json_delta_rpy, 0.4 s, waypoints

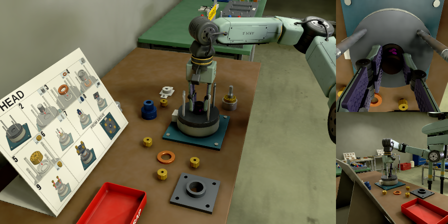R 642 -148 98, 0 0 -100, -100 -2 0, 28. Base. Camera 451 713 643, 28 -79 -55, -95 -32 -1

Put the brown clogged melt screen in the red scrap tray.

{"arm": {"position": {"x": 0.0, "y": -0.1, "z": 111.5}, "grip": 0.17}, "base": {"forward": -0.1, "left": -0.1, "turn_left": 0.0}}
